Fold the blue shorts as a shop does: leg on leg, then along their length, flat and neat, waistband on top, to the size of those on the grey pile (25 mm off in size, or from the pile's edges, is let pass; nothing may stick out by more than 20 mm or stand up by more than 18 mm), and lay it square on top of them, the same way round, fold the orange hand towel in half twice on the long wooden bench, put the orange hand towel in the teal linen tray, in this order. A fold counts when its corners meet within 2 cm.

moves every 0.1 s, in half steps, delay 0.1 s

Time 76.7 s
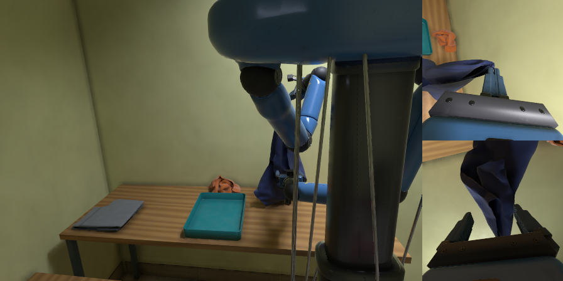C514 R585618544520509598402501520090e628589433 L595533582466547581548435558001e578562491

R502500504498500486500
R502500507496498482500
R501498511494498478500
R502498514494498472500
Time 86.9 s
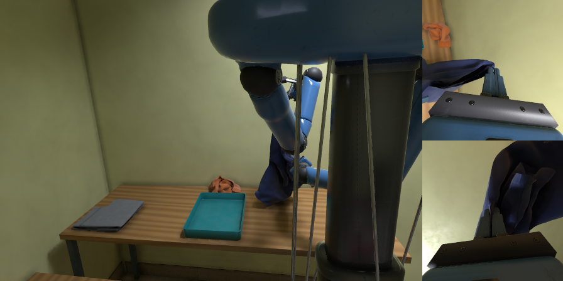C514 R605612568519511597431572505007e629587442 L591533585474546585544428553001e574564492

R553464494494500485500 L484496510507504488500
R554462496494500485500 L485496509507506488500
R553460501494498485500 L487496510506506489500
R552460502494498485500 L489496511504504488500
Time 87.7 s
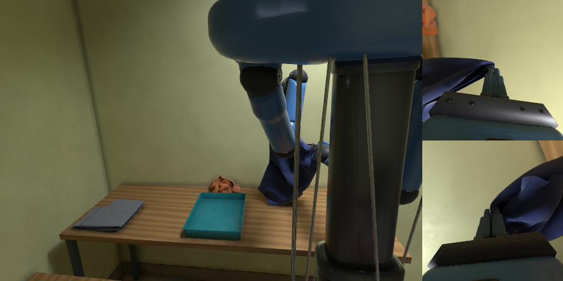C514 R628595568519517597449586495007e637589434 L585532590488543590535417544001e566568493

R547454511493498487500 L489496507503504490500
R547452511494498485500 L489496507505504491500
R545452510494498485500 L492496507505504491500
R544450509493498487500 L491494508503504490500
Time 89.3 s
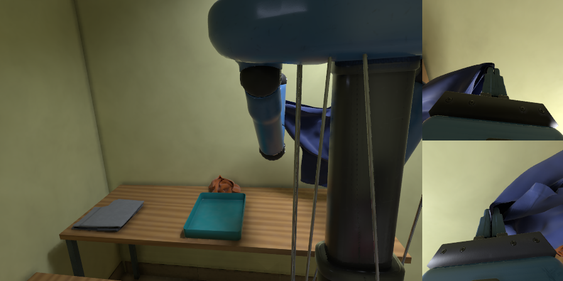C514 R658549580519530593485595472007e643581461 L580530598513537592513407535001e555570495

R516444515495496491500 L498498506502504491500
R513452513495498493500 L498498506501502493500
R509466507497500495500 L499498504501502496500
R506478505498500496500
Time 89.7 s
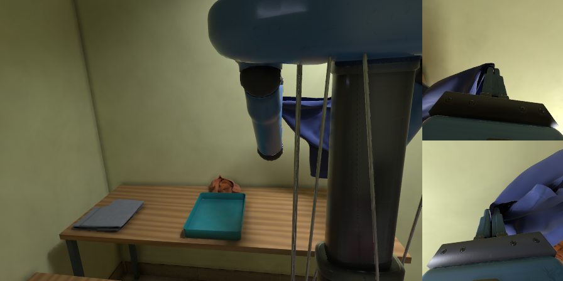C514 R661538583518534592492594467007e645575471 L580530600517535592508406534001e553570496

R503488502 L498498499501500498500
R501494498 L500496497
L500496497500500500500
hold
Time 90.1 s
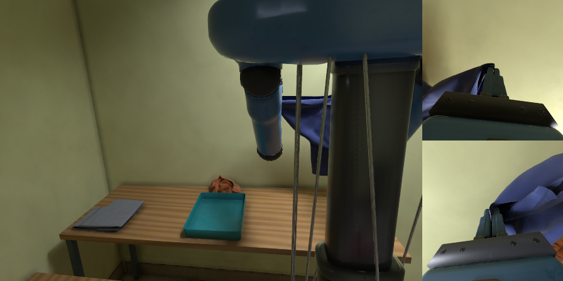C514 R662536584519534592493594467007e646573474 L580530600518534592507406534001e553570496

hold
hold
hold
hold
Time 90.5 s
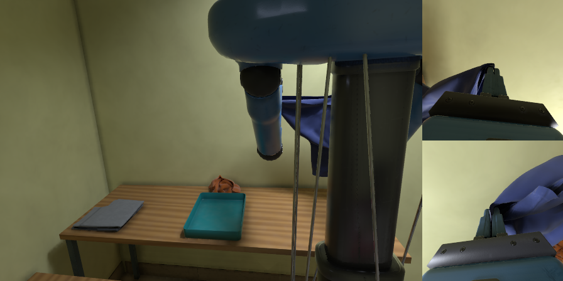C514 R662536584519534592493594467007e646573473 L580530600518535592507406534001e553570496

hold
hold
hold
hold
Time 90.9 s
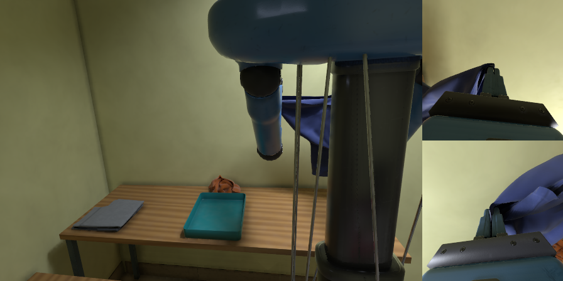C514 R662536584519534592493594467007e646573473 L580530600518535592507406534001e553570496

hold
hold
hold
hold
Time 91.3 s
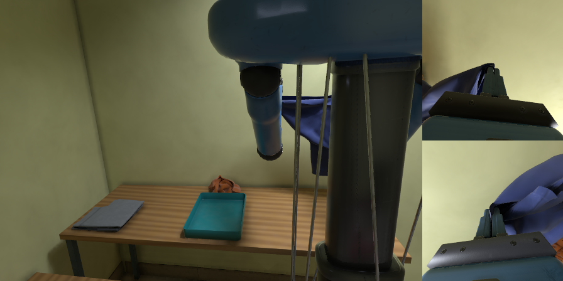C514 R662536584519534592493594467007e646573473 L580530600518535592507406534001e553570496

hold
hold
hold
hold
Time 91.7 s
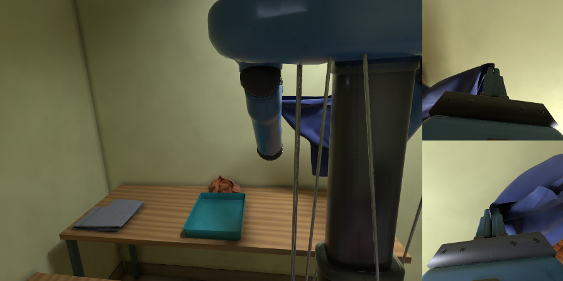C514 R662536584519534592493594467007e646573473 L580530600518535592507406534001e553570496

hold
hold
hold
hold
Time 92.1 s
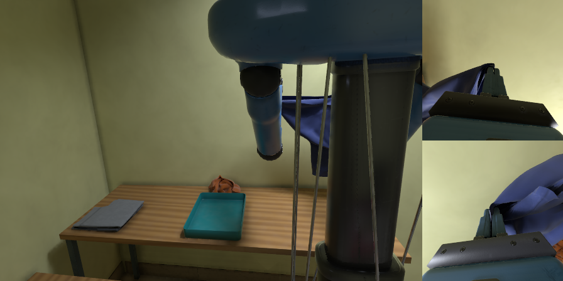C514 R662536584519534592493594467007e646573473 L580530600518535592507406534001e553570496

hold
hold
hold
hold
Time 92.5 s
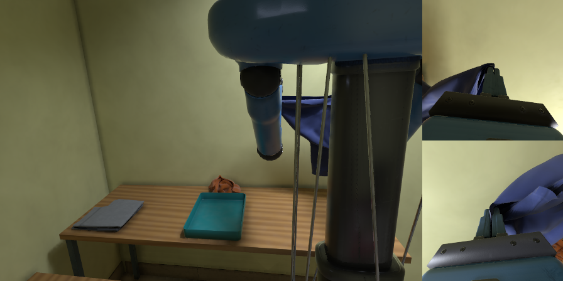C514 R662536584519534592493594467007e646573473 L580530600518535592507406534001e553570496

hold
R501498498501500498500
R502498497504500498500
R502498497507500498500
R502498497510500497500
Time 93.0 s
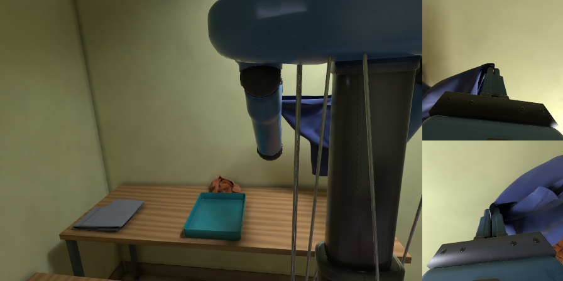C514 R662536584519532593494595468007e646573473 L580530600518535592507406534001e553570496

R505498497512500497500
R508498496512500497500
R508498496512500497500
R505498497515502497500
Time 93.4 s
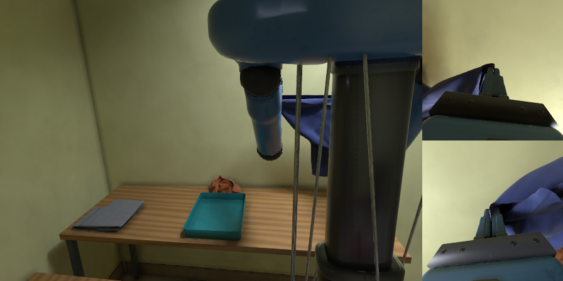C514 R663536583519524595496597476007e646576469 L580530600518535592507406534001e553570496

R505500497515502497500
R505498497512500497500
R507498495512500497500
R504498495512500497500
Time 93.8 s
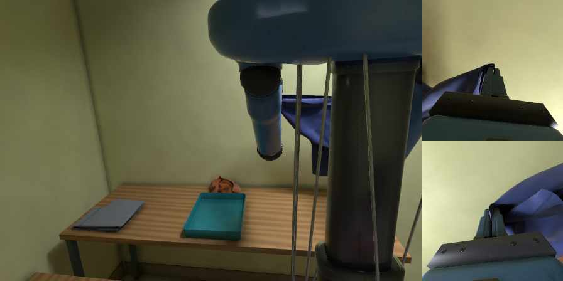C514 R664536583519515597497599485007e646578465 L580530600519535592507406534001e553570496

R504500495
R504498498504502498500
hold
hold
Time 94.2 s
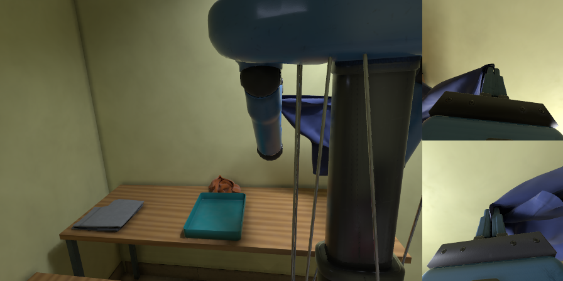C514 R665536583520509598499600491007e646580462 L580530600519535592507406534001e553570496

hold
R502498497
hold
hold
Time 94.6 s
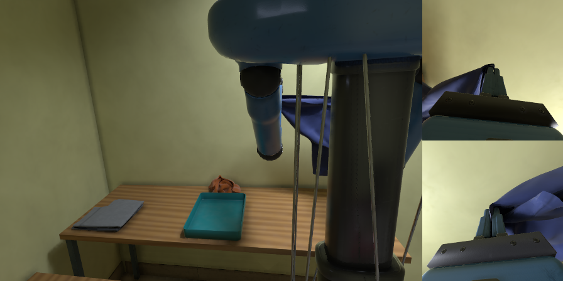C514 R665536583520509598499600491007e646580462 L580530600519535592507406534001e553570496

hold
hold
hold
hold
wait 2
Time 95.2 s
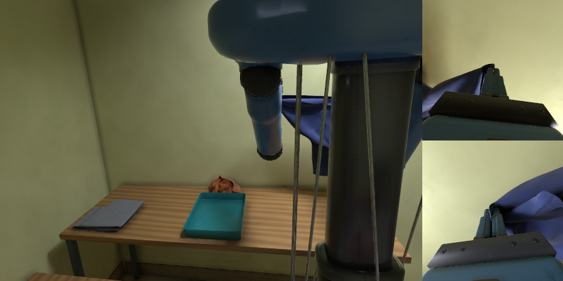C514 R665536583520509598499600491007e646580462 L580530600519535592507406534001e553570496

hold
hold
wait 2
R501504498502500501500
R499514494502500504500 L497500498500498503500
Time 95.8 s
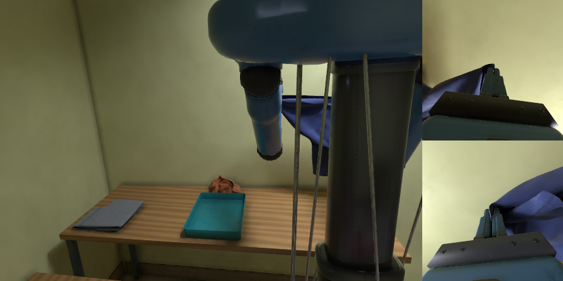C514 R665536583520509598499600491007e646580462 L580530600519535592507406534001e553570496

R495530491501502508500 L499500494501496506500
R490542487503502512500 L502500494499496507500
R484552485503502515500 L503500492500494510500
R480558484504502518500 L505500491499494512500
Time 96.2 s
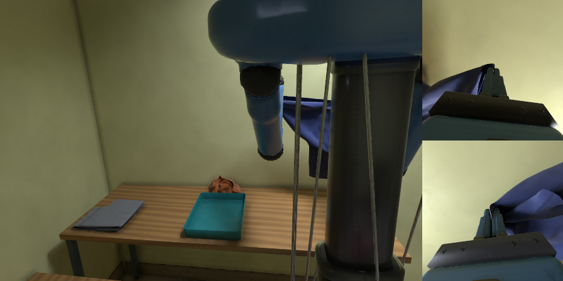C514 R664541582520509598494600492007e645582458 L580530599517535592509406534001e554570496

R477562484504502518500 L507500491499494512500
R474562485504502518500 L507500491499494512500
R473562486504502518500 L507500491499496512500
R471560488505502517500 L507500491499496512500
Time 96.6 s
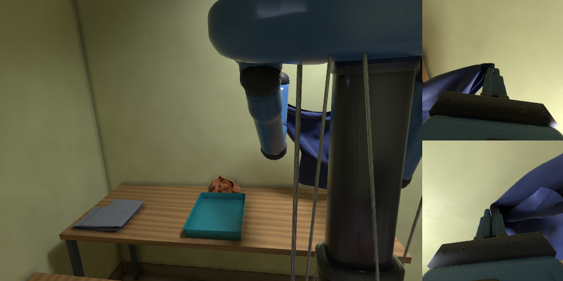C514 R659556578520509598479598495007e643586449 L582531598509538592516408536001e557569495

R469560488504502518500 L506502489499494512500
R469558488504502518500 L507502488500494513500
R469558488504502521500 L510500487499494512500
R469558488506502522500 L510500487497494513500
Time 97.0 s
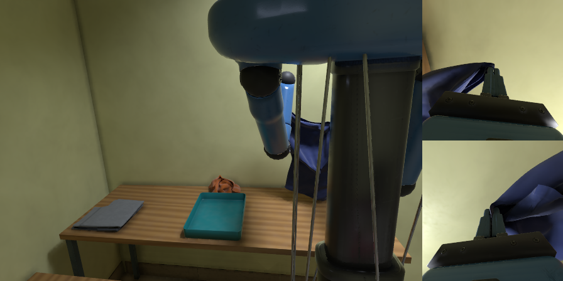C514 R653568576520509598467595498007e641588442 L583531596503539592522410537001e560569494

R464558487506502522500 L510500485497496513500
R461558488504502524500 L510502485496494512500
R460554489506502525500 L511500483496494512500
R459554491504502524500 L512500484497494513500
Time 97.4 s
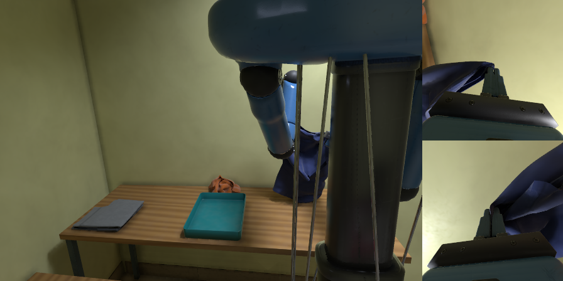C514 R645581573520509598452588502007e639589437 L585532593496541591529413540001e564568494

R458552492504502524500 L512500484497494513500
R458552492506502525500 L512500484496494512500
R455550493506502525500 L512502484495494513500
R454546494506502525500 L515502484496494515500
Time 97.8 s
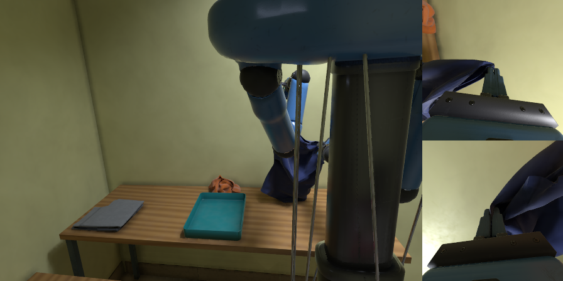C514 R636593572520509598437578506007e638589435 L588532590488543590535417544001e568567493

R451542495505502527500 L514502483493494515500
R448542495506502528500 L514500483493494515500
R445540495506502528500 L514500483493492515500
R447536496505502527500 L514502483492492517500
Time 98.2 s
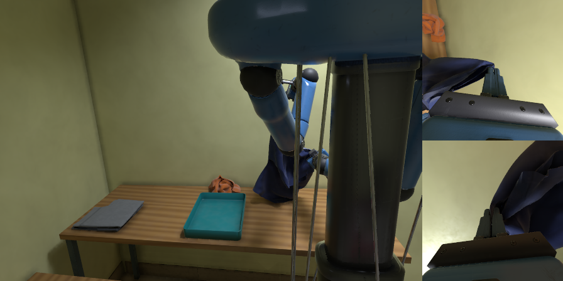C514 R624605570520508598422562511007e635589437 L591533586478545586542425550001e573565492

R451532497505502527500 L512500484493492515500
R458530498504500524500 L511500486495494513500
R470520499503500515500 L509500489497496510500
R482510501501500508500 L506500492498498506500
